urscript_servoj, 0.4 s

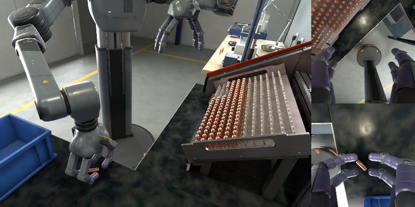R joints 64 29 -72 45 -108 76 -121, 760 -226 22, 2 3 -100, 71 -71 0, 25, tips 22 -22 156, 22 22 156, -22 23 156, -22 -22 156. L joints 78 54 -65 109 -92 106 -36, 512 153 340, 0 0 -100, 0 -100 0, 151, tips 22 88 176, 22 -88 176, -22 -88 176, -22 88 176. Torso joints 760. Camera 1220 -228 546, -79 33 -51, 35 93 7
servoj([1.1204, 0.4980, -1.2600, 0.7816, -1.8895, 1.3212, -2.1039]) # right
rq_move(213) # right
set_thumb([0.022, -0.022, 0.156]) # right
set_index([0.022, 0.022, 0.156]) # right
set_middle([-0.022, 0.023, 0.156]) # right
set_ring([-0.022, -0.022, 0.156]) # right
servoj([1.3659, 0.9420, -1.1426, 1.9046, -1.6006, 1.8566, -0.6364]) # left
rq_move(0) # left
set_thumb([0.022, 0.088, 0.176]) # left
set_index([0.022, -0.088, 0.176]) # left
set_middle([-0.022, -0.088, 0.176]) # left
set_ring([-0.022, 0.088, 0.176]) # left
set_torso([0.760])

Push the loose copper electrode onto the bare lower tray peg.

servoj([1.1239, 0.4949, -1.2558, 0.7730, -1.9087, 1.3228, -1.8129]) # right
rq_move(212) # right
set_thumb([0.022, -0.023, 0.156]) # right
set_middle([-0.022, 0.022, 0.156]) # right
